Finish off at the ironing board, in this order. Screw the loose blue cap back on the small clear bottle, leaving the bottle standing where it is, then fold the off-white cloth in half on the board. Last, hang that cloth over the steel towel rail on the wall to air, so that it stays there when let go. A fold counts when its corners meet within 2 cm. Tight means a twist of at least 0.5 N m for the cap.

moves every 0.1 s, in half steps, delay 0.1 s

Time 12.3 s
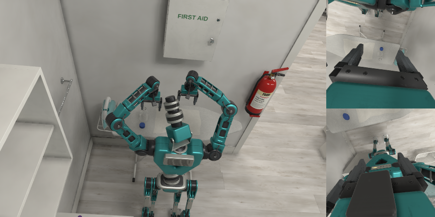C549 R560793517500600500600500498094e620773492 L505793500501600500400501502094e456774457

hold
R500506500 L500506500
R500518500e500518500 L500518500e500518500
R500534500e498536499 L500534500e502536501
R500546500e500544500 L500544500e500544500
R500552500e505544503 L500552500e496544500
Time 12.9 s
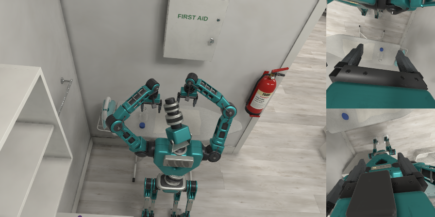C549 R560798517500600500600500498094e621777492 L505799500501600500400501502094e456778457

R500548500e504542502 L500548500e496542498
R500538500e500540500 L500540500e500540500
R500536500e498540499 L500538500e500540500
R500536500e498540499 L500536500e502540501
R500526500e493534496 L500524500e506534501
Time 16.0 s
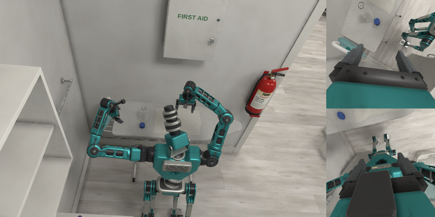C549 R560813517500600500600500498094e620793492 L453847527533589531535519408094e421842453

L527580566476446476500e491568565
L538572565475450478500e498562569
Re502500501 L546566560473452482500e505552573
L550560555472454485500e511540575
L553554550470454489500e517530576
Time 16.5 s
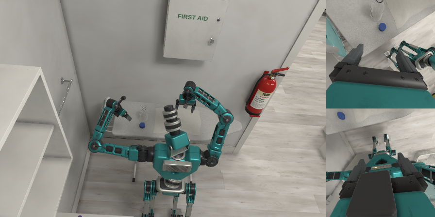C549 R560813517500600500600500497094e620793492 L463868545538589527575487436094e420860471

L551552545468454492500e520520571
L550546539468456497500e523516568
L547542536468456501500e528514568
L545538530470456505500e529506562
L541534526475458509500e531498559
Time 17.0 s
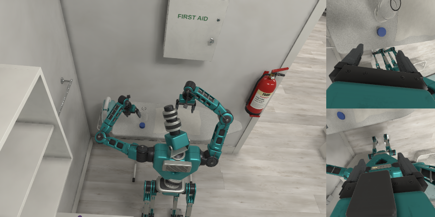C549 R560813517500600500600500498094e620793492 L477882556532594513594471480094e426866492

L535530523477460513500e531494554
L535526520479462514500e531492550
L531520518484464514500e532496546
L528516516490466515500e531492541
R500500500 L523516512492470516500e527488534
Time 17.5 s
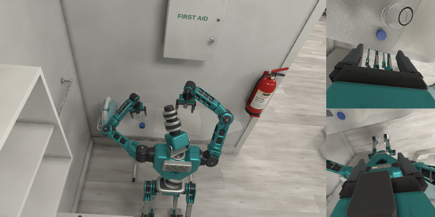C549 R560813517500600500600500498094e620793492 L487889562515599503596485523094e436864508

L519512512493474514500e526488532
L517508511495478513500e523492525
L514506507498482512500e520490522
L511504506499484511500e513492514
L506504505499488506500e509494509
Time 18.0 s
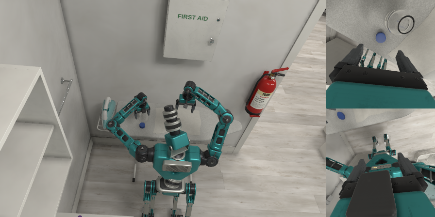C549 R560813517500600500600500497094e620793492 L491892565502600500590498543094e442862515

L504502505498494504500
L502500501499498502500
hold
hold
L500500500
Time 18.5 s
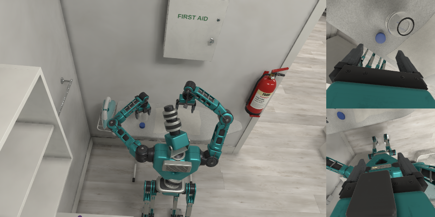C549 R560813517500600500600500497094e620793492 L492892565500600500589500546094e443861516

hold
L500508500500500500496
L500520500e492492494
L499540502500500500487e489496490
L499560502
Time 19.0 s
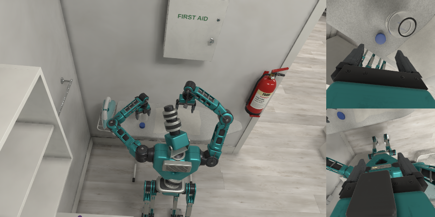C549 R560813517500600500600500497094e620793492 L492897566500600500589500546082e442861515

L500574500500500500492
L497578501
L498572499500500500497
L500562500
L502552501
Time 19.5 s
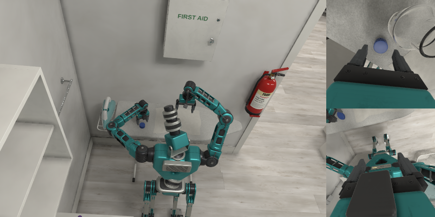C549 R560813517500600500600500497094e620793492 L491916566500600499589500546071e441868513

L502544501
L500534500
L500522500
L500512500
L500506500
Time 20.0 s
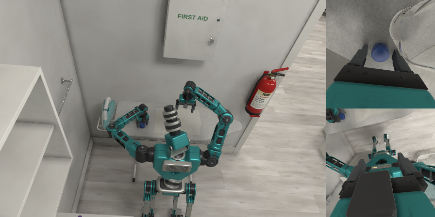C549 R560813517500600500600500497094e620793492 L492924566500600500589500546071e441871512

hold
hold
hold
L500498500500500500460
L500498500500500500460
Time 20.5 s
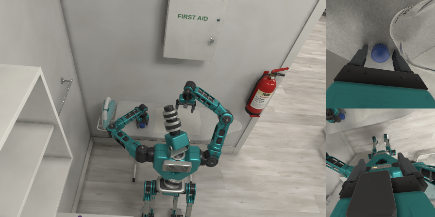C549 R560813517500600500600500497094e620793492 L492925566500600500589500546071e441872512

L500500500500500500460
L500500500500500500460
L500500500500500500460
L500500500500500500490
L500500500500500500490
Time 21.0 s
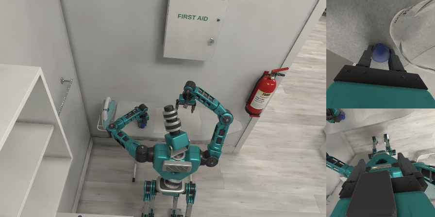C549 R560813517500600500600500497094e620793492 L492925566500600500589500546046e441872512

L500500500500500500490
hold
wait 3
R506512510503504504500 L500488500
R512526524506508505500 L500470500
R524544541509512509500 L501448503
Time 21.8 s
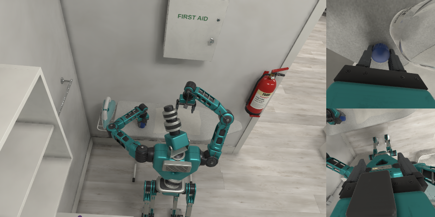C549 R561815518498600502600502495094e622793492 L491923566500600500589500546046e441871512

R530560556511516514500 L501432503
R535570563514520516500e571528507 L503420504
R538572567514520516500e568530504 L503416504
R537572568514520516500e565536504 L501414503
R537572568516522517500e561540504 L500416504e505446507
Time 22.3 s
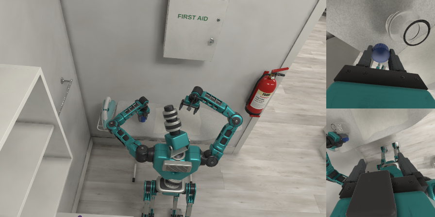C549 R570832534486598514597517480094e638800495 L492902566500600500589500546046e442864514

R536570566516520517500e555540502 L500420504500498500500e505432503
R534566560514518516500 L500424504500492500500e508436502
R527558552511518513500 L502444510500482500500e512450504
R519550541510516512500 L503464515500470500500e514468507
R513540531509512509500 L503482520500460500500
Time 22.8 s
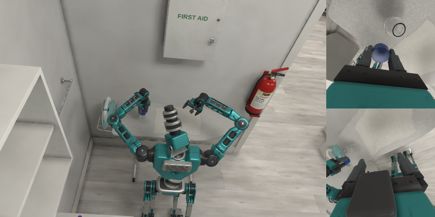C549 R579851551477592530588533466094e652811496 L492883568500600500584500555046e444849516

R509534525509510509500 L502492522500452500500
R507532522507510508500 L502496522502450501500
R508534520508510506500 L504498522502448501500
R507532522508510506500 L504498522500448500500
R507532522507510508500 L504496522500450500500
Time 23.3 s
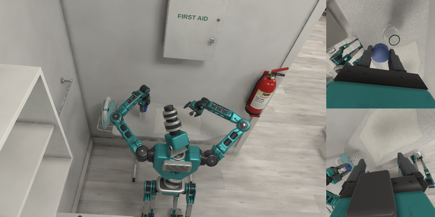C549 R581861558473588540581543460094e657816496 L493881574500600500550500587046e448846519

R507534522507510508500 L504496522500450500500
R507532522507508508500 L504498522500450500500
R508532520505508507500 L504498522502448501500
R510532521505510507500e507510499 L504498522502448501500
R510534521507510508500 L504498522500450500500
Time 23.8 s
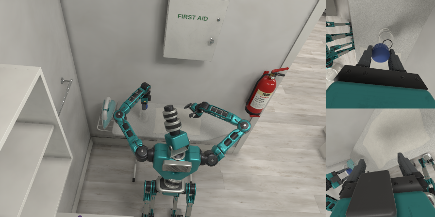C549 R583870564470583547574551456094e660821497 L494880581500600500502500600046e453845522

R507532522507510508500 L504498522500450500500
R507530522507510508500 L505496521500450500500
R506528519506508505500 L503498520503454499500
R506522514504506505500 L502498514502466501500
R504514509503504504500 L502498510500480500500
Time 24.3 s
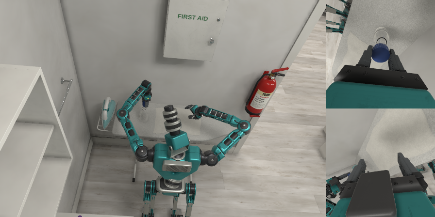C549 R585879570469577555565559453094e662825498 L495879587500600500456500590046e459844525

R503506504 L502500505500490500500
hold
hold
hold
L497506496500494500500
L496512495500488500500
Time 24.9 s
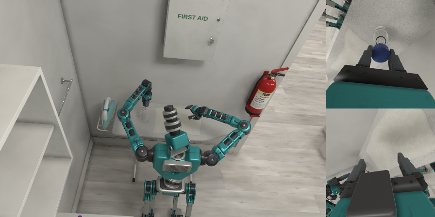C549 R586879570469577556565560453094e662825498 L496880587500600500451500587046e459844526

L491522495498482499500
L488530494498476499500
L489534494500478500500
L494534495500486500500
L497530496500492500500
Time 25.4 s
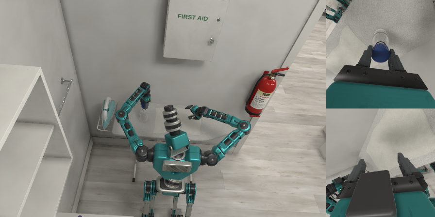C549 R586879570469577556565560453094e662825498 L493886586500600500437500578046e456847524

L500528500e493506496
L500526500
L500524500
L500518500
L499510502
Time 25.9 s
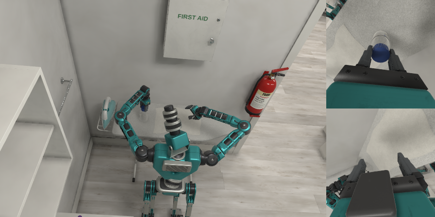C549 R586879570469577556565560453094e662825498 L493894586500600500435500576046e454850524

L500506500
hold
hold
R486506502496504507500 L499506502500516500500
R466512500493510519500 L499506502500536500500
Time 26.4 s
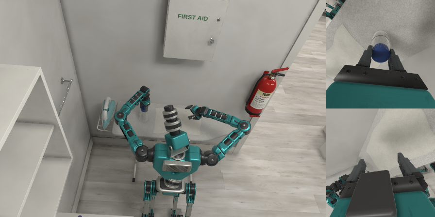C549 R585880570469577556564561453094e662825498 L493895586500600500436500577046e454850524

R444518500486516531500 L499508502500560500500
R424524499481522542500e473508535 L499508502500584500500
R412530500477526549500e467512542 L499508502500598500500
R407530497475526552500e467524546 L499508502500604500500
R406528499474526554500e470538550 L499508502500606500500
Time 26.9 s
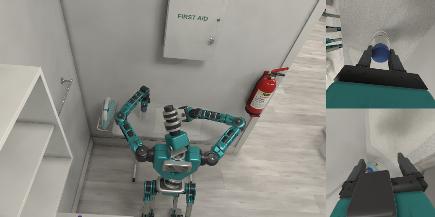C549 R566886570452571551529568432094e656828507 L493895586500600500501500600046e455851524

R405530501474526554500e472554551 L499508502500606500500
R405530501477526553500 L501508503500606500500
R408528500477526553500 L501508503500606500500
R409526502474528554500 L501508503500606500500
R411526503474528554500 L501508503500606500500
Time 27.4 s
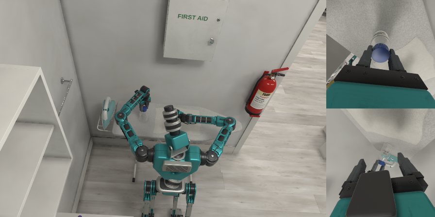C549 R540894570432554550478551417094e648846521 L493895586500600500585500553046e455851524

R411526503476528555500e447648520 L502508501501606498500
R414526505478526552500e436644505 L502508501501602498500
R434520506484520539500e445614494 L502508501500584500500
R455514504490516528500e455596483 L502508501500564500500
R461508502491512522500e451608468 L502508501500554500500
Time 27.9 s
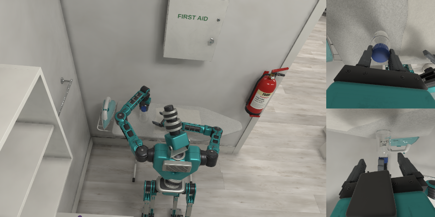C549 R519900570425533558444516418094e633882525 L493895586500600500595501468046e455852524

R461510505492510520500e434638441 L502508501498552499500
R467514512494508517500e417634426 L502508501498570499500
R468516517494508511500e409606424 L501508498500592500500
R471514521496506507500e426558452 L501508498500602500500
R473512522e455518486 L501508498498606499500
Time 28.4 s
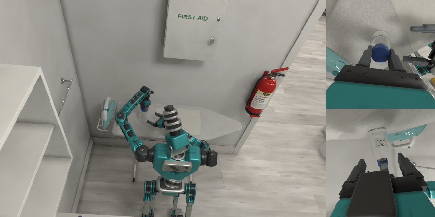C549 R508904573426526562436500423094e610916509 L493895586500600501545501411046e455852524

R475508523 L501508498498606499500
R474506520 L501508498498606499500
R474508520 L501508498498606499500
R476510521 L501508498498606499500
R474508520 L499508497498606499500
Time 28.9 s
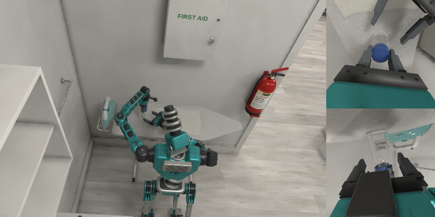C549 R501906579426525562436500423094e603914510 L494895586500600501449501414046e455853524

R476508521 L499508497499606502500
R476508521 L498508499499606502500
R474510520 L498508499497606501500e502496501
R476510521 L498508499497604501500
R476508519 L498508499499598502500
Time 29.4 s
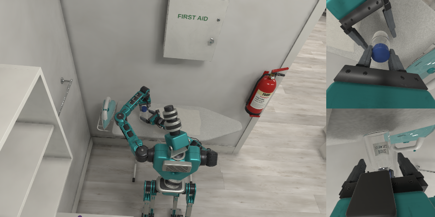C549 R494908585426525562436500423094e597911512 L493895586500600500401500486046e454853524

R484508514 L498508499500576500500
R488504510 L498508499500552500500
L498508499499528502500
L498508499499510502500
hold
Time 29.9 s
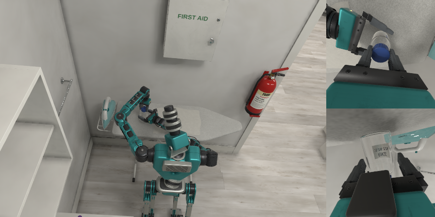C549 R491909587426525562436500423094e593908514 L493895586500600500407500537046e454853524

hold
R499502502500500500489 L500506500499502502507
R499502502500500500481 L499504502499502502516
L499502502
R500498500500500500475 L502498501500498500500
L502496501500490500500
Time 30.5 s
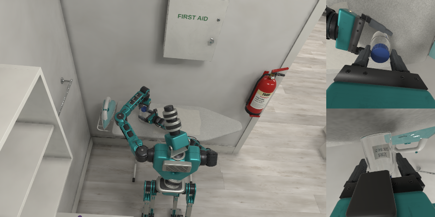C549 R491910588426525562436500423078e592908514 L493896586500600500407500537062e455853524

R500500500500500500473 L500498500500478500500
L500500500500450500500
R500502500500500500490 L500500500500420500500
R500502500500500500490 L500502500500404500500
R500502500500500500490 L500502500500400500500
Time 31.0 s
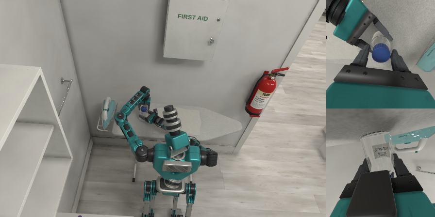C549 R491909588426525562436500423067e593908514 L493895586500600500400500500062e455853524

L500500500500398500500
L499500502500396500500
L499500502500396500500
L500500500500398500500
L500500500500398500500e497490496
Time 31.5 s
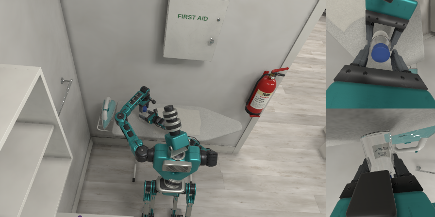C549 R491909588426525562436500423067e593909514 L493896586500600500453500412062e455853524

L498502499500396500500
L498500499500396500500
L500500500500400500500
L500500500500420500500
L500500500500442500500
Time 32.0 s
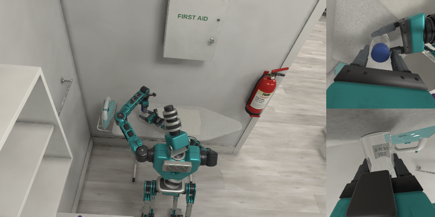C549 R491909588426525562436500423067e593909514 L493896586500600500538500408062e455852524

L500500500500470500500
hold
L500500500500498500500
hold
hold
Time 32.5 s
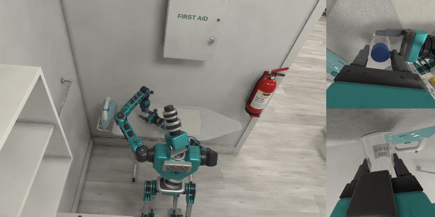C549 R491909588426525562436500423067e593909514 L493896586500600500562500422062e454852524

L499500502500502500460
L499500502500502500460
L500500500500500500460
L500500500500500500460
L500500500500500500460
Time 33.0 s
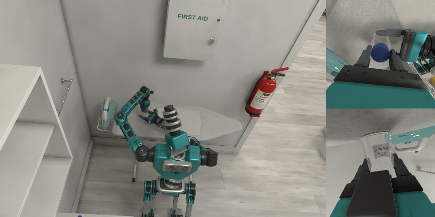C549 R491909588426525562436500423067e593909513 L493896586500600500562500421047e455852524

L500500500500500500490
L500500500500500500490
L500500500500500500490
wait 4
L500500500500518500500
L500500500500538500500
L500500500500560500500
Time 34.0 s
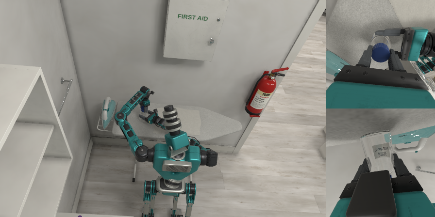C549 R491909588426525562436500423067e593909513 L493896586500600500550500413046e455852524

L500500500500576500500
L500500500500582500500
L500500500500584500500
L500500500500584500500
L500500500500582500500
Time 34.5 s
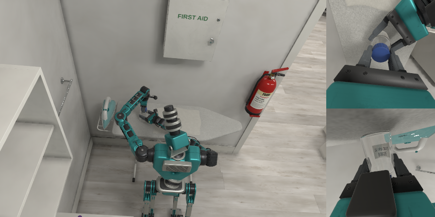C549 R491909588426525562436500423067e593909513 L493896586500600500483500401046e455852524

L500500500500578500500
L500500500500570500500
L500500500500558500500
L500500500500548500500
L500500500500546500500
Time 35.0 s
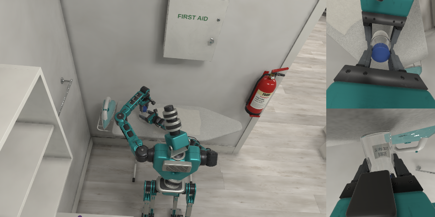C549 R491909588426525563435500424067e592909513 L493896586500600500425500434046e455853524

L500500500500544500500
L500500500500536500500
L500500500500528500500
L501500498500518500500
hold
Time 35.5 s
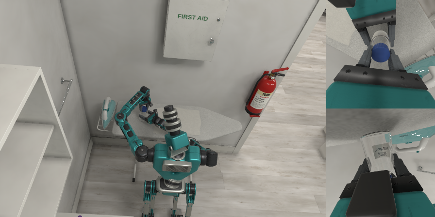C549 R491909588427525564434500425067e591909512 L493896586500600500411500455047e455853524

hold
L500500500
R498502499499494497514 L500500500500506500514
L500500500500504500500
R498502499500494500526 L500500500500502500520
hold
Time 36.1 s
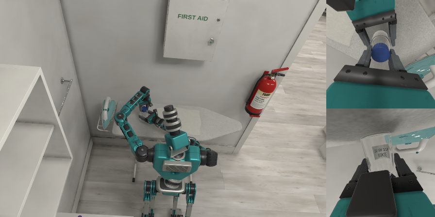C549 R491910588426525562435500424084e592909513 L493896586500600500410500456057e454853524

R501496498 L500500500500500500515
R513494489 L500492500
R529490474 L500482500500500500515
R552482457 L500468500
R567476445 L500460500500500500514
